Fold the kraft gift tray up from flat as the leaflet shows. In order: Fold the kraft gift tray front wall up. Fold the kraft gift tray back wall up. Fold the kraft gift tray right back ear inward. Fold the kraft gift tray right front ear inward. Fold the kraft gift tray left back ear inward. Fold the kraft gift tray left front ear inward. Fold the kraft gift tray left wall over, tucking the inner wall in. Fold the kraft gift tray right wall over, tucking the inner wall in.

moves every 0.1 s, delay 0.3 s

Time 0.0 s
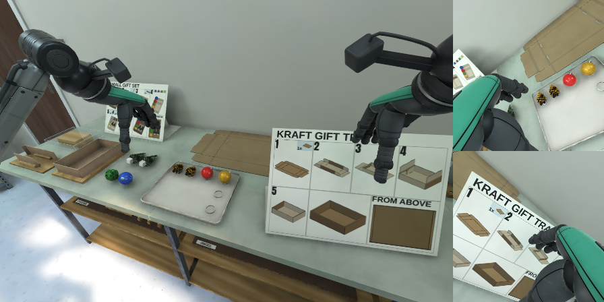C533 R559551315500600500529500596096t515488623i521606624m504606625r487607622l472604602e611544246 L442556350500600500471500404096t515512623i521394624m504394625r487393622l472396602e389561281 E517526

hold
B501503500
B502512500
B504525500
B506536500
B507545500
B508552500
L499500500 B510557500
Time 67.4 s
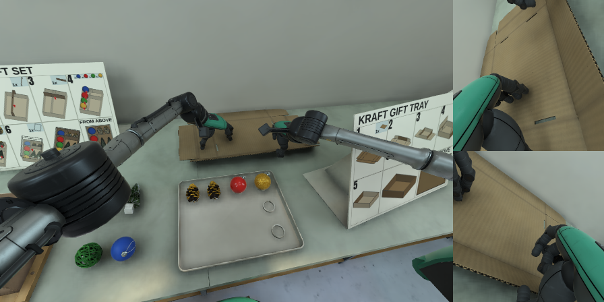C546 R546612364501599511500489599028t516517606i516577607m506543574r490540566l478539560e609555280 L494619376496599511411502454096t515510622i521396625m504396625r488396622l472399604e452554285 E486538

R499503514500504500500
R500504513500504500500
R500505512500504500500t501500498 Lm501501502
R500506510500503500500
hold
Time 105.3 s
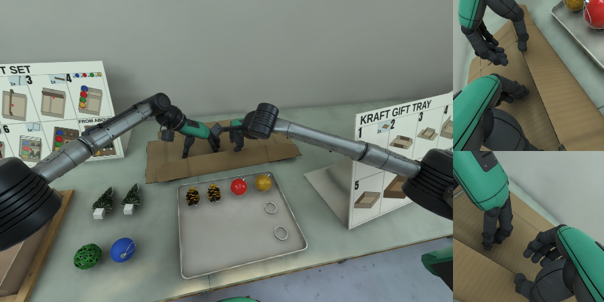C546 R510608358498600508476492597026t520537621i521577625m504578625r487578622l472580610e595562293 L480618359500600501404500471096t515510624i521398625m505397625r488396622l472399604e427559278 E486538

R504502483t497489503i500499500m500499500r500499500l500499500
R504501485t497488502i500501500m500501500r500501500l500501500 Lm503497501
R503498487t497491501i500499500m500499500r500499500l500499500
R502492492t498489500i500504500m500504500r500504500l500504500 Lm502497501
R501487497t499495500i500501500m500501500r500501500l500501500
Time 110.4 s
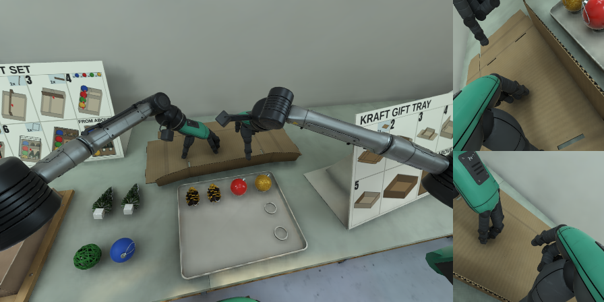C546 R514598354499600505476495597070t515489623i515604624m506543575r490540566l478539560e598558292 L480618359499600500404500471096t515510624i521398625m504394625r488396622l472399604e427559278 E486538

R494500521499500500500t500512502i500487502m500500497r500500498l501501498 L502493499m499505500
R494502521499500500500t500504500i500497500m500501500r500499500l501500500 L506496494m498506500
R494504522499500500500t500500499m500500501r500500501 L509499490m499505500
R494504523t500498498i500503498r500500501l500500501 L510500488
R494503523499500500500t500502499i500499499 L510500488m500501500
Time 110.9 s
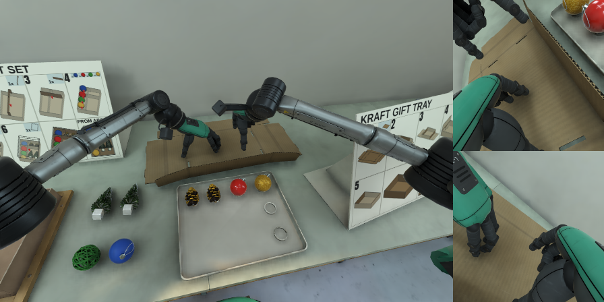C546 R511598363499600502476498597052t515500626i515591627m506543573r490540565l479539559e591559296 L480615358500600500404500472096t515510624i521398625m505392625r488396622l472399604e425558277 E486538

R495503522t500504500i500497499 L511500490
R495504521500500499500t500505498i500495495 L511500491
R495505521499500499500t500506494i500494492 L511499491
R495504521t500505493i500495493 L511499490e496498499
R496507521t500503494i500496493 L510500490
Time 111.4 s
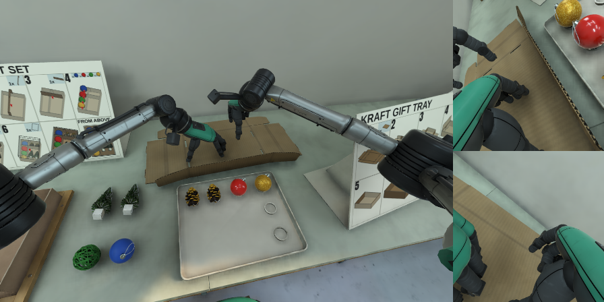C546 R508600375500600499476501597050t515502624i515590625m506543574r490540566l479539560e582559301 L486615352499600500404499472096t515510624i521398625m504396625r488396622l472399604e422560276 E486538

R497510521500500500500t500506491i500496493 L509500490
R496511522499500500500t500506498i500496500m500500499l500500499 L508501488
R495512522t500511497i501491499m500500497r500500497l500500497 L507501487
R495513522t500503494i500498494m501500500r499500500l501500500 L506500487
R495512522500500500500t500501498i500499498m501500500r499500500 L505499487
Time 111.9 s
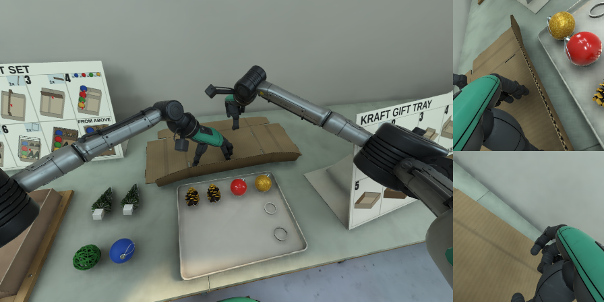C546 R505605387501600497476503597036t516511613i515581613m506543574r490540566l479539560e571559305 L491615347499600500404499472096t515510624i521398625m504396625r488396622l472399604e419560275 E486538

R496510519t500495498i500504498m500500502r500500502l500500502 L504500488
R497509516500501500500t500498500i500501500 L504500490
R498507511500501499500t500503499i501496497m500500499r500500499l500500499 L503501492i501498499
R498505506t500501497i500500497m500501500r501500500l501500500 L501501494
R500503502t500502500i500498500m500501500r500500499 Li501497499
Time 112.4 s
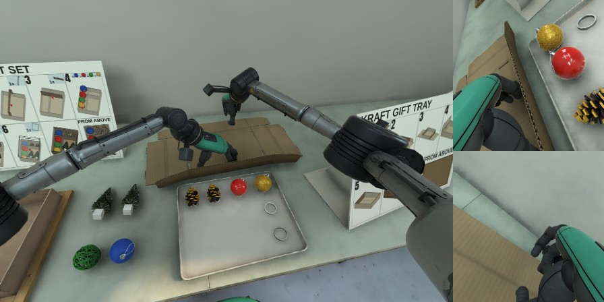C546 R503611398500600495476505597031t516515610i516578610m506543574r490540566l479539560e557557308 L494616340499600500404500472096t515510624i520398625m504396625r488396622l472399604e416561273 E486538

Rt501509496i501492497m500500498r500500498l500500498
Rt500500498i500500499m500500501r499500500l500500501 Li501495498
R500500500r500500501l500500501
Ri499505501
hold
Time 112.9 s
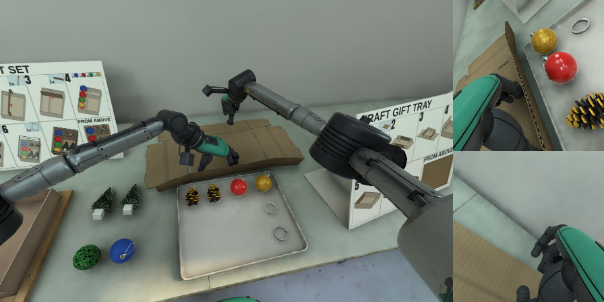C546 R502613401501600495476505597022t516521607i517572607m506544573r490540565l479539558e554557308 L495616338499600500404499472096t515510624i521398625m504396625r488396622l472399604e415561272 E486538

L499500502i500495498
L496500505
L492500510i500497499
L489500514500501499500i500498499
L486500517
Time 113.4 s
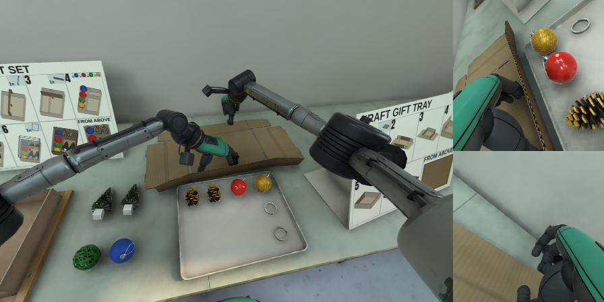C546 R502613401501600495476505597028t516517607i516577607m506544575r490540566l479539560e554557308 L495616339499600500404499472096t515510624i521398626m504396625r488396622l472399604e416561272 E486538

L484501519
L483501520501500499500i500497499
L483501520
L486501518e510495506
L488501516
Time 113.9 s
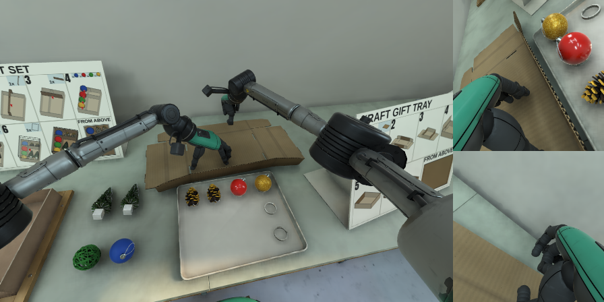C546 R502613401501600495476505597028t516517607i516577607m506544575r490540566l479539560e554557308 L488616347501600500404500473096t515510624i521400626m504396625r488396622l472399604e418561274 E486538

L491501511500500500500
L494500507
hold
hold
hold
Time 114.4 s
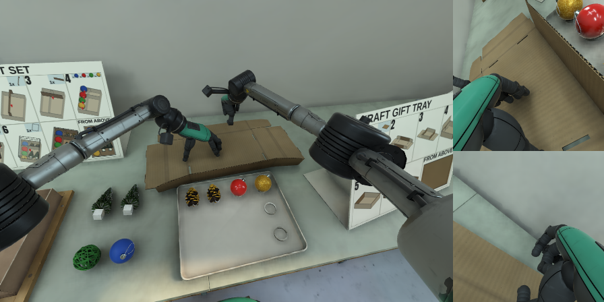C546 R502613401501600495476505597028t516517607i516577607m506544575r490540566l479539560e554557308 L480617356502600500404502473096t515510624i521399626m504396625r488396622l472399604e424560276 E486538

L500502500
L500506500
L500509500
L500511500
L500514499500500500500t499500500
L499516499i500496499m499500501
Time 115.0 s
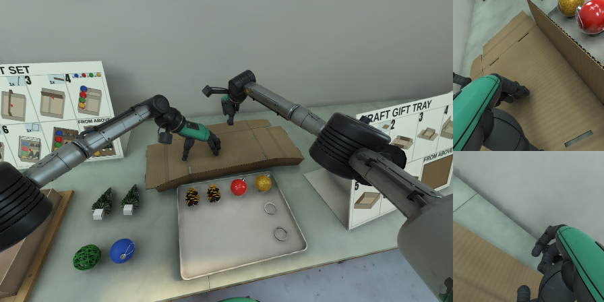C546 R502613401501600495476505597028t516517607i516577607m506544575r490540566l479539560e554557308 L480618357502600501404502473096t516510624i521399626m504396625r488396622l472399604e424560276 E486538

L498517499
L498518499t500497501i500496499
L498519499t500496501i500499500m499498502
Li500501500
L497520499t500494502m499497502
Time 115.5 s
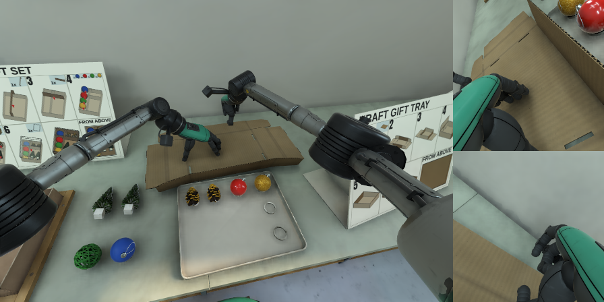C546 R502613401501600496476505597028t516517607i516577607m506544575r490540566l479539560e554557309 L481619358503600502404503473096t515513623i521396625m504398624r488396622l472399604e425561277 E486538

Lm499496502
Lt500493502
Lt499493502
Lt499493502m498496501
Lt499492502m498495501
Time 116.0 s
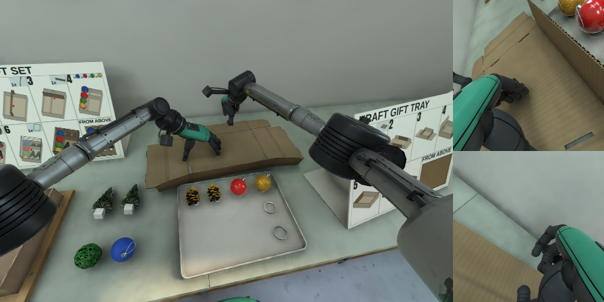C546 R502613401501600496476505597028t516517607i516577607m506544575r490540566l479539560e554557310 L481619358503600503404504473096t515512623i521397625m505398625r488396622l472399604e425561277 E486538

hold
R500503503 Lt499492502
R500505504 Lt499491502
R501508504
R500511504 Lm498495501
R500513504 Lt499490502
R499514504
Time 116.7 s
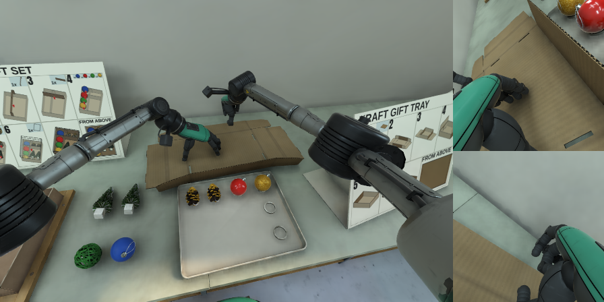C546 R502613402501600496476504597028t516517607i516577607m506544575r490540566l479539560e553557310 L480619358503600503404504473096t515512623i521397625m504397625r488396622l472399604e425561278 E486538

R499514504
R500514504 Lt499489503m498495501
R501512505
R500509504
R500506504 Lt499491502
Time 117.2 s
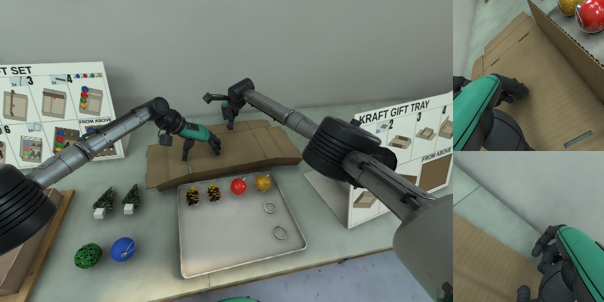C546 R502620402501600496476505597028t516517607i516577607m506544575r490540566l479539560e550559309 L480619358503600502404503473096t515511623i521397625m504396625r488396622l472399604e425561278 E486538

Lm497495501
hold
Lt499492501
hold
Lt499493501
Lt499493501
